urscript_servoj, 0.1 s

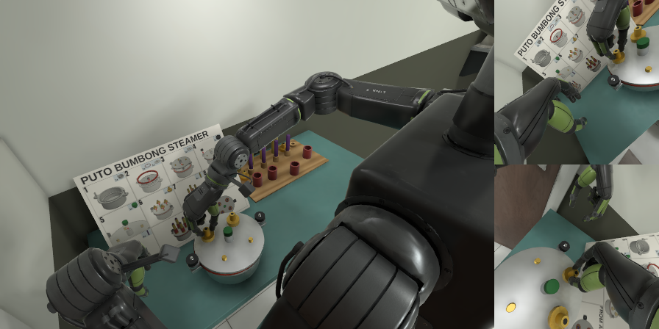R joints 88 0 -103 85 82 -40 11, 404 193 941, 0 0 -100, 19 98 0, 6, tips 14 32 125, 16 61 126, 6 45 74, -10 41 65, -22 39 59. L joints 8 25 33 127 49 -111 -22, 369 369 972, 0 0 -100, -93 36 0, 41, tips 15 -19 124, 23 -75 125, 6 -75 125, -10 -40 66, -22 -39 60. Torso joints 462. Base. Camera 11 356 1470, 61 -49 -62, -66 -75 -6
servoj([1.5304, -0.0056, -1.7928, 1.4876, 1.4348, -0.7051, 0.1883]) # right
rq_move(239) # right
set_thumb([0.014, 0.032, 0.125]) # right
set_index([0.016, 0.061, 0.126]) # right
set_middle([0.006, 0.045, 0.074]) # right
set_ring([-0.010, 0.041, 0.065]) # right
set_little([-0.022, 0.039, 0.059]) # right
servoj([0.1427, 0.4282, 0.5763, 2.2080, 0.8598, -1.9391, -0.3794]) # left
rq_move(147) # left
set_thumb([0.015, -0.019, 0.124]) # left
set_index([0.023, -0.075, 0.125]) # left
set_middle([0.006, -0.075, 0.125]) # left
set_ring([-0.010, -0.040, 0.066]) # left
set_little([-0.022, -0.039, 0.060]) # left
set_torso([0.462])
set_base([0.000, 0.000, 0.0000])

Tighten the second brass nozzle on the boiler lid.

servoj([1.5307, -0.0057, -1.7932, 1.4877, 1.4339, -0.7054, 0.1902]) # right
rq_move(224) # right
set_thumb([0.016, 0.029, 0.125]) # right
set_index([0.016, 0.065, 0.126]) # right
set_little([-0.022, 0.040, 0.059]) # right
set_index([0.023, -0.074, 0.125]) # left
set_little([-0.021, -0.039, 0.060]) # left
set_base([0.000, 0.000, 0.0004])
